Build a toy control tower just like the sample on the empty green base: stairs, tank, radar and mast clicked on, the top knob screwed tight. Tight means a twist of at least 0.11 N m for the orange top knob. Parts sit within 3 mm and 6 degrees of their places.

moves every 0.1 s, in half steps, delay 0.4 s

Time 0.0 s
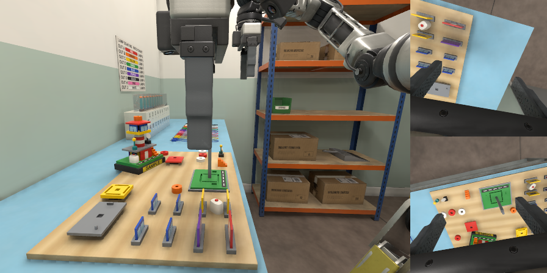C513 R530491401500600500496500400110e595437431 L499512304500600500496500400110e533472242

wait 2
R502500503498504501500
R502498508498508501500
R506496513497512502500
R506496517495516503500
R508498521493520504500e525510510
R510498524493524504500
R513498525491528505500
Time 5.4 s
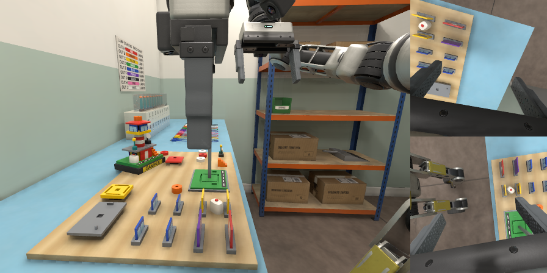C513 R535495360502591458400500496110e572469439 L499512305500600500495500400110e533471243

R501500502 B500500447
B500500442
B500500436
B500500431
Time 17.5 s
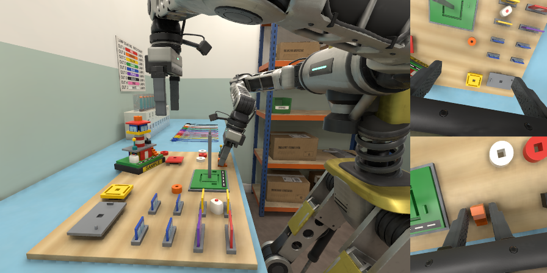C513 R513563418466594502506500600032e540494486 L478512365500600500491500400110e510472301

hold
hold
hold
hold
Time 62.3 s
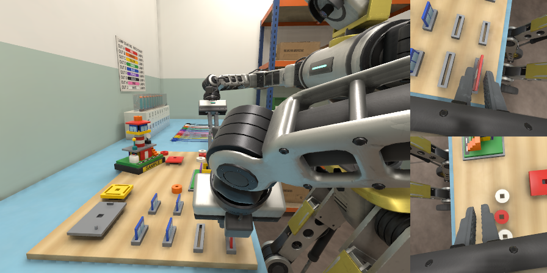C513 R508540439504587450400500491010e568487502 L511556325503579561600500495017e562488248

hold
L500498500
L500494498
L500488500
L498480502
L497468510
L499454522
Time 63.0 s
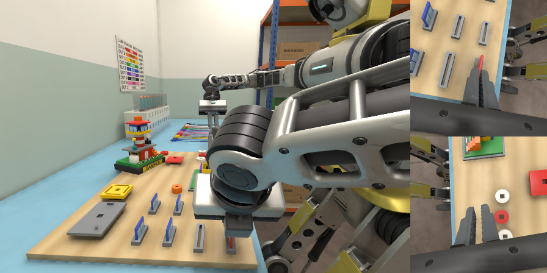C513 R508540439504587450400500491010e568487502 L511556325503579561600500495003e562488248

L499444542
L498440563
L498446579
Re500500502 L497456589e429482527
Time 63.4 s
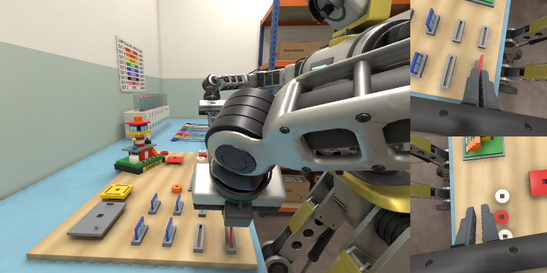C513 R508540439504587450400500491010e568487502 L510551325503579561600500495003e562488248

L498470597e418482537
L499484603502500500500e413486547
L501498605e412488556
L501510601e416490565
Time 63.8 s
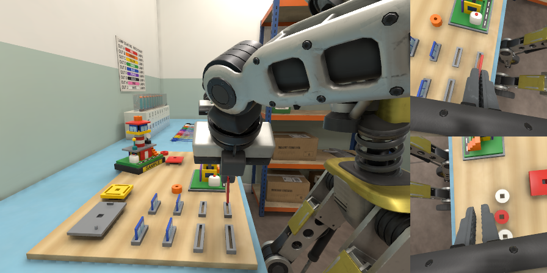C513 R508540439504587451400500491010e568487502 L510539338503579561600500495003e555486250

L500524595
L497536587
L497546573
L499556557
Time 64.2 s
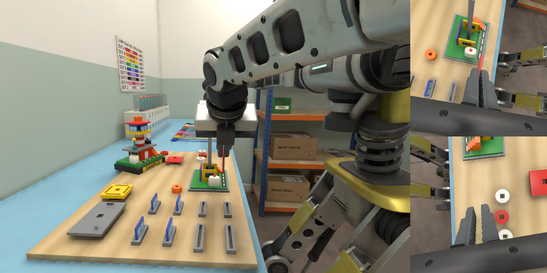C513 R508540439504587451400500491010e568487502 L510535361504579561600500494003e536482261

R500500500 L501554536
L501542520
L499528508
L498514502
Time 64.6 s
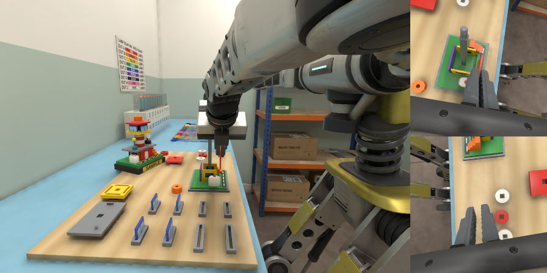C513 R508540439504587451400500491010e568487502 L510542380504579561600500494003e520484277

L498506498
hold
hold
hold
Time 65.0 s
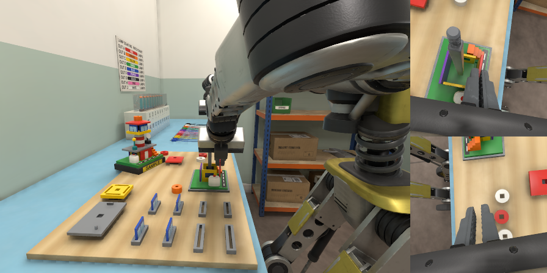C513 R508540439504587451400500491010e568487502 L510551386503579561600500494003e516489283

L498502502
hold
L498502502
L496504502
L496506502
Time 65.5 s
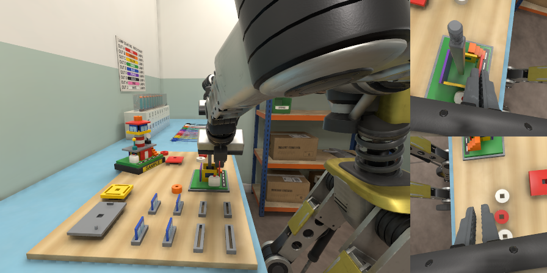C513 R508540439504587450400500491010e568487502 L510552385503579561600500494003e516489283

L496508501
L498508500
L498508500
L498512498
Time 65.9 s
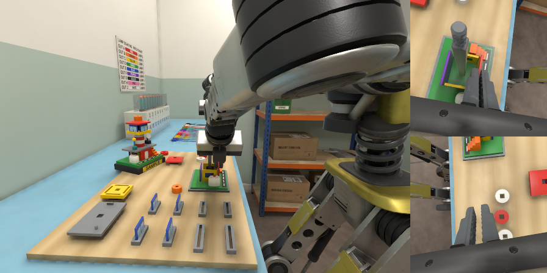C513 R508540439504587450400500491010e568487502 L509553386503579561600500494003e516489283

L498516498
L498518498
L500522498
L500524498e497502506
Le497502506
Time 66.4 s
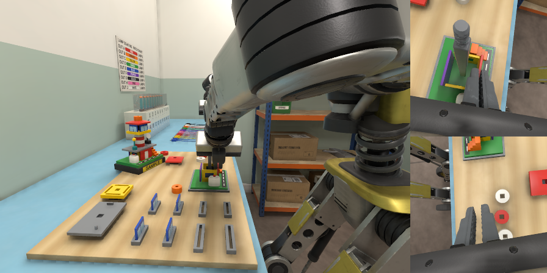C513 R508540439504587450400500491010e568487502 L509554386503579562600500494003e516490284

hold
hold
hold
L500522498
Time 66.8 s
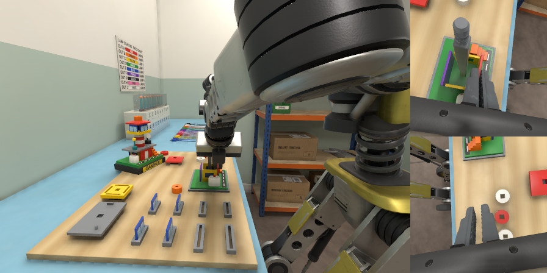C513 R509540439504587451400500491010e568487502 L509554386503578563600501494003e516490283

L500518498
L500512498
L500508498
L500504498
hold
L500502498
hold
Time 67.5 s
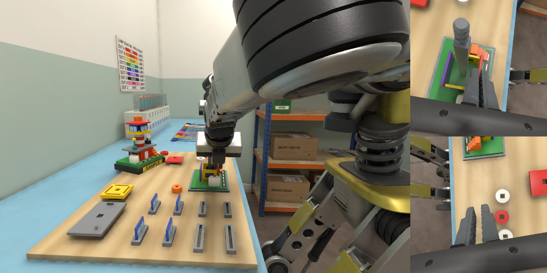C513 R508540439504587450400500491010e568487502 L509554386503578563600500494003e516490284

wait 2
L500502500500500500500
L502502500502500500500
L502502500504500499500
L502500500504500499500
hold
L502502500502500500500
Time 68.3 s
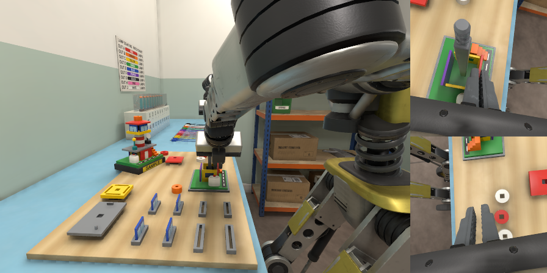C513 R508540439504587450400500491010e568487502 L509554386503578562600500494003e516489284

hold
L500500500
hold
hold
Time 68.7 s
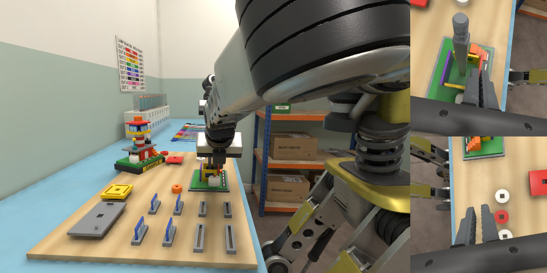C513 R508540439504587450400500491010e568487502 L509554386503577564600500494003e516490283

hold
L500502502
hold
L500504500
L500508500
L500510500
L500512500498500498500
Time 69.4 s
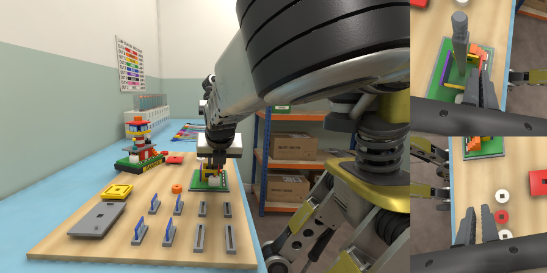C513 R508540439504587450400500491010e568487502 L509554386503577564600500494003e517490282

L500516500
hold
L502516500
hold
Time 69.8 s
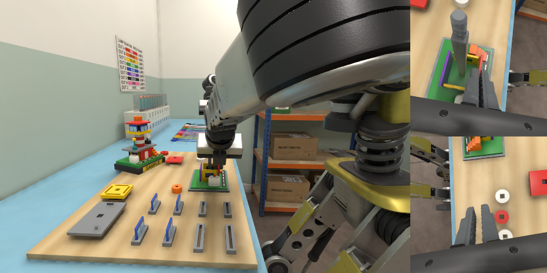C513 R508540439504587451400500491010e568487502 L509554386503576565600501494003e517491282

hold
hold
hold
L502510502
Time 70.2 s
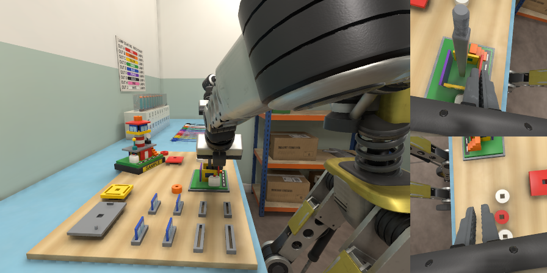C513 R508540439504587451400500491010e568487502 L509554386504575566600500494003e517491282

L500506502
L500502502
L500498502
L498494502
L498492502
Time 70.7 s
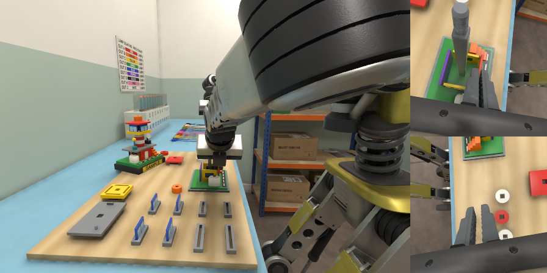C513 R508540439504587451400500491010e568487502 L509554386503576565600500495003e517491282

L500494500
hold
hold
hold
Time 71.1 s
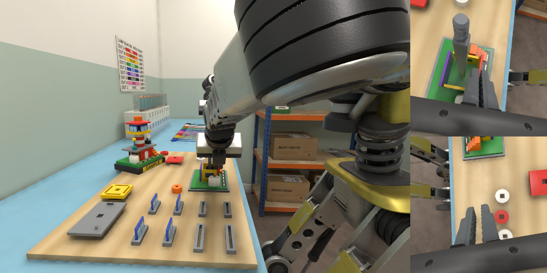C513 R508540439504587450400500491010e568487502 L509554387504577564600500494003e516491283

L500500498
L500502498498500500500
L502504498
L502504498496498501500
L500506498
L500508500
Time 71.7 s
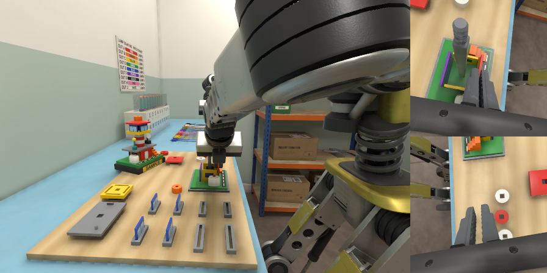C513 R508540439504587450400500491010e568487502 L509553386504577564600500494003e517490282

L502510500
L502510498
L502512498
L502516498
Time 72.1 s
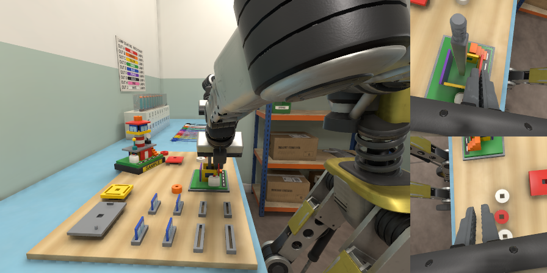C513 R508540439504587450400500491010e568487502 L509554386503578562600500495003e516490283

hold
L500516500
hold
hold
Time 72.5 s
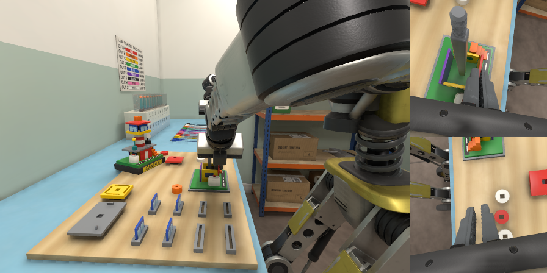C513 R508540439504587450400500491010e568487502 L509554386503577564600500495003e517491282

hold
L502512502
L502508500
L502502500
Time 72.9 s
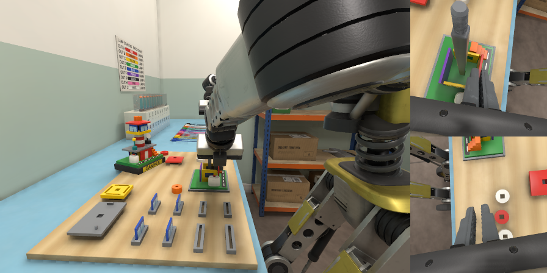C513 R508540439504587451400500491010e568487502 L509555386503577564600500495003e517491282

L502498500
L502494500
L500492500
L500494500
hold
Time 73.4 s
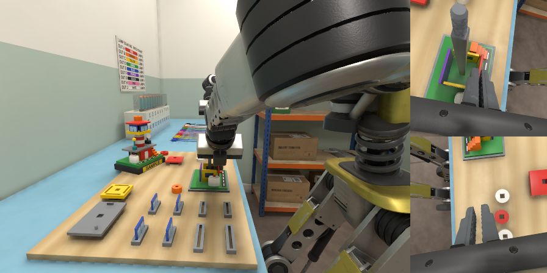C513 R508540439504587450400500491010e568487502 L509554386503577563600500495003e517491282

hold
hold
L500500500498502500500
L500502502496502501500
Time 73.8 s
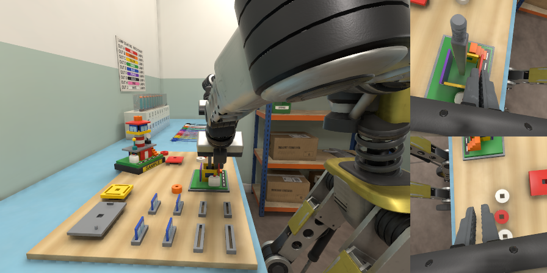C513 R508540439504587450400500491010e568487502 L510553386503578562600500495003e516490283

L500502502494500501500
L498502500494500501500
hold
hold
hold
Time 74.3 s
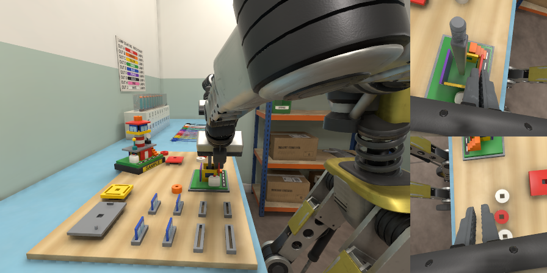C513 R508540439504587450400500491010e568487502 L510553386504579561600500494003e516490283

L500500500498500500500
L502502500
L500504498
L500504498
L500506500
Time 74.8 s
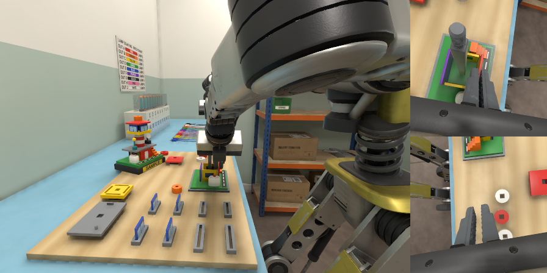C513 R508540439504587450400500491010e568487502 L509554386503581559600500494003e515489285

L502508500
L502508502
L500508500e497494506
L500506500e498496502
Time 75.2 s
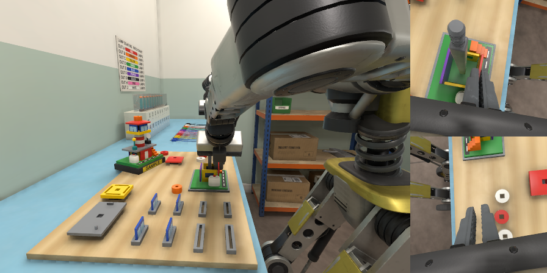C513 R508540439504587450400500491010e568487502 L509554386503581558600500494003e515489285

L498506500
hold
hold
L498504500
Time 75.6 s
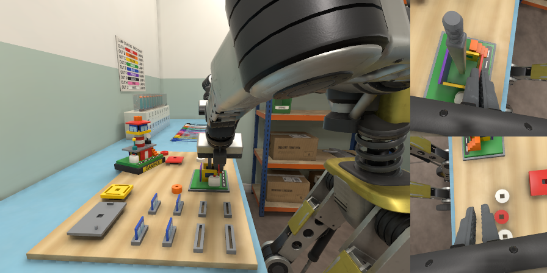C513 R508540439504587450400500491010e568487502 L510555386503581559600500494003e515489285

L498502500
L498500500
L498500500500500500515
L498500500500500500505
L500498500
L500494498
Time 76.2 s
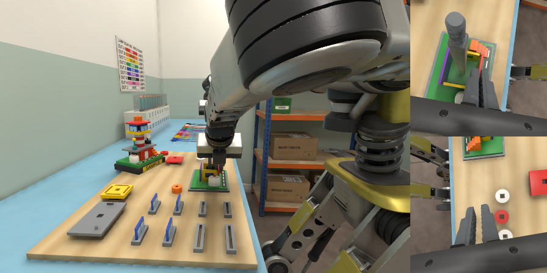C513 R508540439504587450400500491010e568487502 L509555386503581558600500494003e515489285

L499490494500500500504
L500484488
L497478480
L487474473
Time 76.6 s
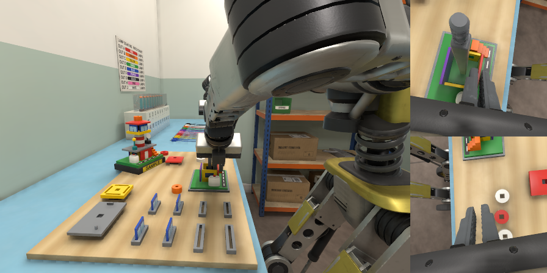C513 R508540439504587450400500491010e568487502 L509555386503581558600500494006e515489285

L472472467498500500500
L450478458
L433484450496500501500
L426492443
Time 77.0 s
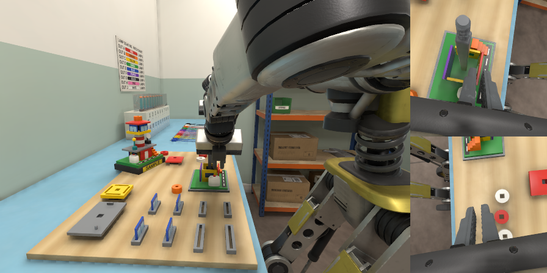C513 R508540439504587450400500491010e568487502 L509552383503581558600500494009e516487282

L422496441496500501540
L418502442496500501540
L414508444496500501540
L412508445496500501528
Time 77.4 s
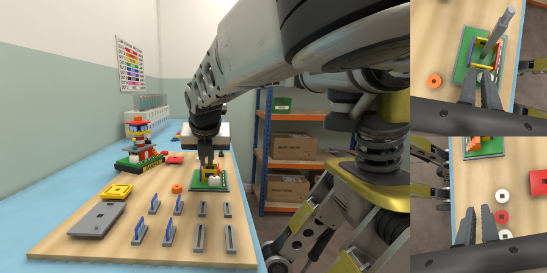C513 R508540439504587450400500491010e568487502 L499547374503582557600500494009e520485276

L414508444496500501500e486502518
L416510442494500501500
L414510442
L416516442496500501500
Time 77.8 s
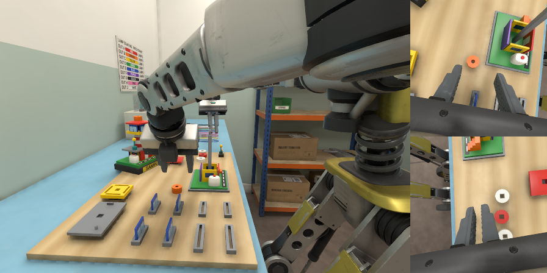C513 R508540439504587450400500491010e568487502 L480547361503584555600500494064e522487275

L420524446496500501500
L434528458496500502500
L452526470
L474520483
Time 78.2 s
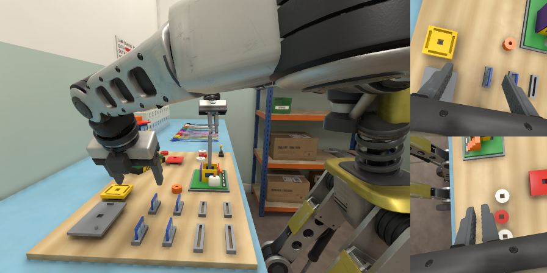C513 R508540439504587450400500491010e568487502 L461549349503585552600500494078e518489280

L491514495498498500500
L498508500
hold
hold
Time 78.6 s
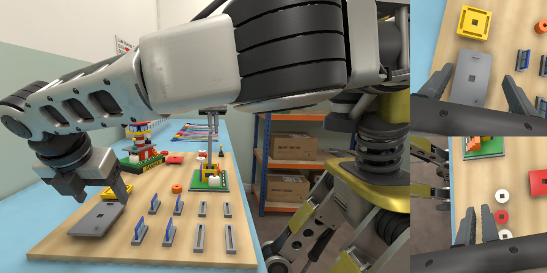C513 R508540439504587451400500491010e568487502 L447554339503586551600500493078e513494290

hold
L500504500
L500508502
L500516502
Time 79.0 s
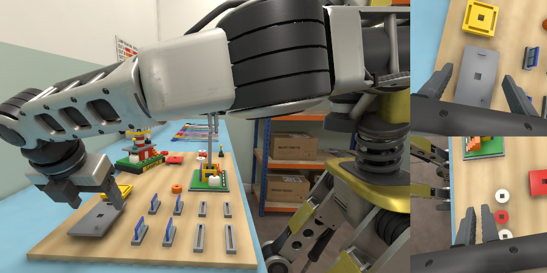C513 R508540439504587450400500491010e568487502 L446556339503587550600500494078e512495292

L500520502
L502522502
L502522502
L502518502
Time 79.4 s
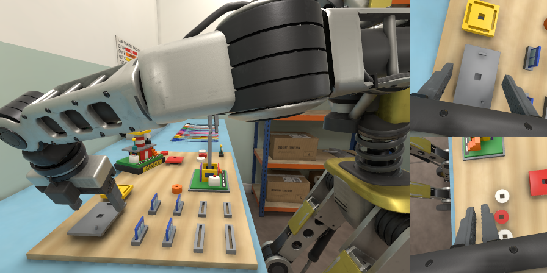C513 R508540439504587450400500491010e568487502 L446557339503587550600500494078e512495292

L500512502
hold
hold
L500500500498500500460
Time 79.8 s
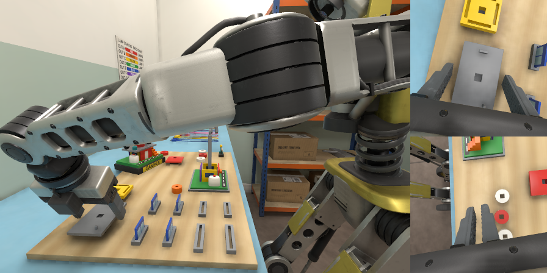C513 R508540439504587450400500491010e568487502 L446562339503587550600500494078e512497293

L500500500498500500460
L500500500500500500460
hold
L500500500500500500460
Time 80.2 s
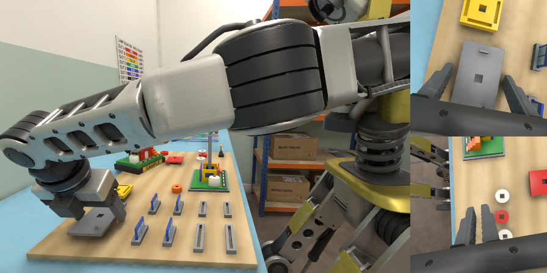C513 R508540439504587450400500491010e568487502 L446563339503587550600500494078e512498293

L500500500500500500490
L500500500500500500490
L500496500500500500490
L502488502
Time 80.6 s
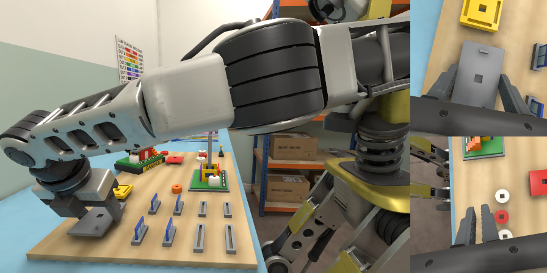C513 R508540439504587450400500491010e568487502 L446563339503587549600500494063e512498293

L507472505
L515456510
L527438523
L539428535
L550428546
L559434553e514456470
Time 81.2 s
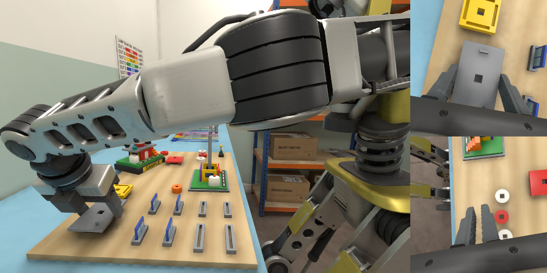C513 R508540439504587450400500491010e568487502 L447560340503587549600500494063e513496292

L564436556e512456480
L568438558
L568446560
L566452562
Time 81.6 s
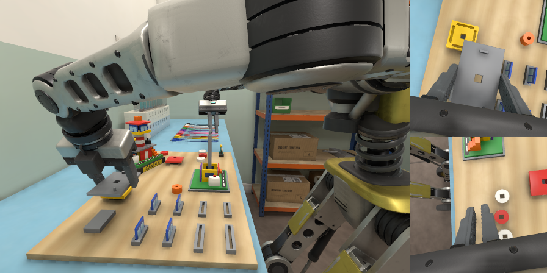C513 R508540439504587450400500491010e568487502 L455546347502587549600501494063e516488284

L569458564
L571460564
L572466561
L574474561e493470523
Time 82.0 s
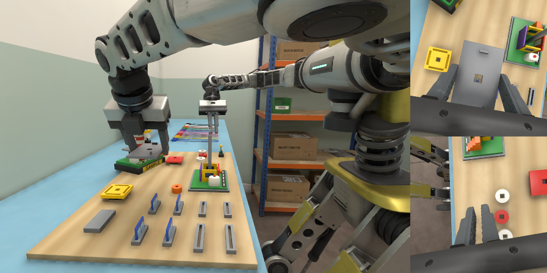C513 R508540439504587450400500491010e568487502 L470532360502587549600501494063e518479280

L573486563e491468527
L569496564e486480534
L555508551e486488534
L539514535
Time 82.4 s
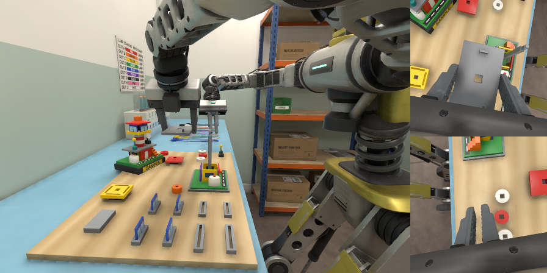C513 R508540439504587450400500491010e568487502 L486524374502587549600500494063e517474282

L522514515
L508510503
hold
hold
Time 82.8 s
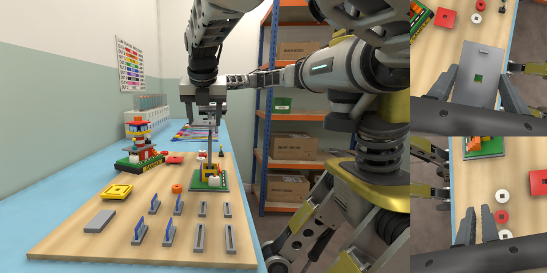C513 R508540439504587450400500491010e568487502 L500523387503587549600500494063e515468290

hold
L500502500
L498504500
L498504500
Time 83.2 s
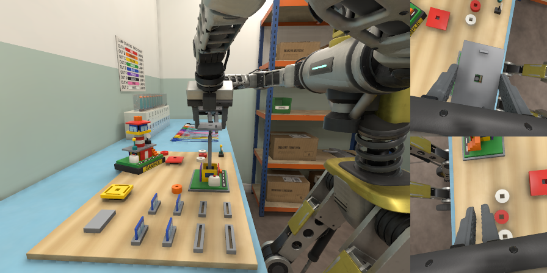C513 R508540439504587450400500491010e568487502 L503525389503587549600500494063e514468291

L498506500
L498508500
L500508500
L500510500
L500510500
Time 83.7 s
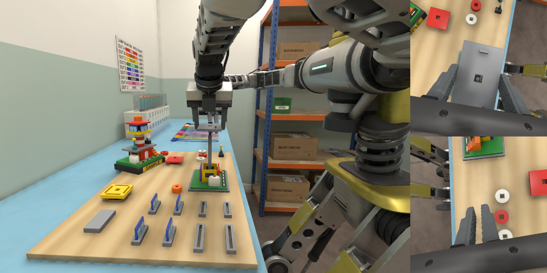C513 R508540439504587450400500491010e568487502 L503525389503587549600500494063e514469291

L498510500
L500510498
L500514498
L500518500
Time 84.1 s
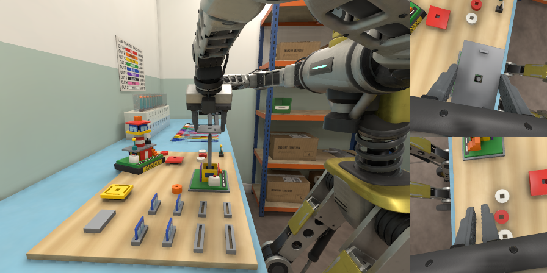C513 R508540439504587450400500491010e568487502 L503527389503587549600500494063e514470291

L500524500
L500530498
L498534498
L498538500
